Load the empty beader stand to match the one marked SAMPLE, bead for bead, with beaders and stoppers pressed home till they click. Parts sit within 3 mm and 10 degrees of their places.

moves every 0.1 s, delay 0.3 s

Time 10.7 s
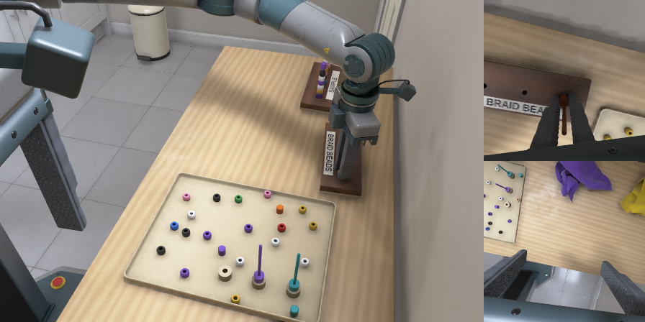C543 R460573295499600500481500402128e404533238 L555657413501600500512500401016e492578469

L499501500500501501505
hold
hold
hold
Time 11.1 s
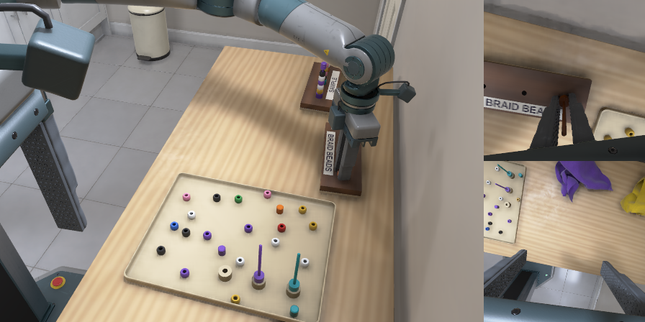C543 R461574295499600500481500402128e404533238 L555657413500600501511501401024e492579469

hold
L499498500499500499497
hold
L499497500
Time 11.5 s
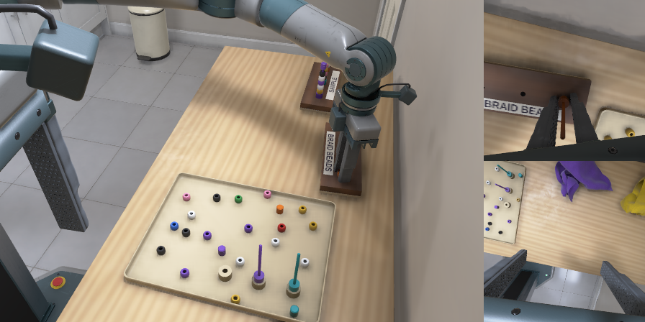C543 R461574295499600500481500402128e403533238 L555657413500600501511501401021e492579468

L499493500500500500500
L499492500
hold
hold
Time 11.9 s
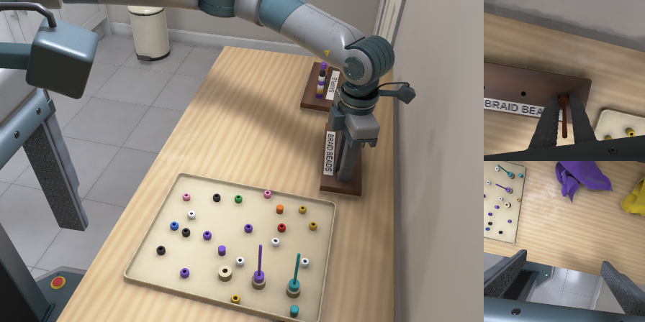C543 R461574295499600500481500402128e403533238 L555657413500600500511500401018e492579469

hold
R499499501
hold
L499495501500500500511
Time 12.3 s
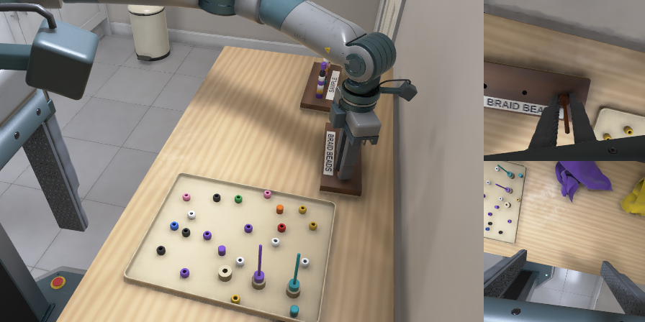C543 R461574295499600500481500402128e403533238 L555656413500600500511500401018e492578469

L499490500
L499479500
L499467501
L499453502
L498445501
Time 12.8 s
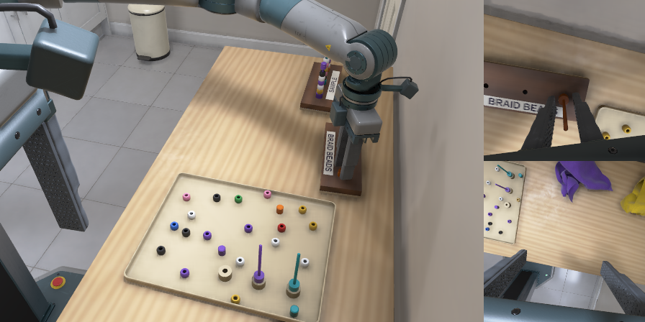C543 R461574295499600500481500402128e403533238 L555654413500600500511500401029e492577469

L497447498500499500500
L495458494500498500500
L491473485500496501500
L487487474500493500500
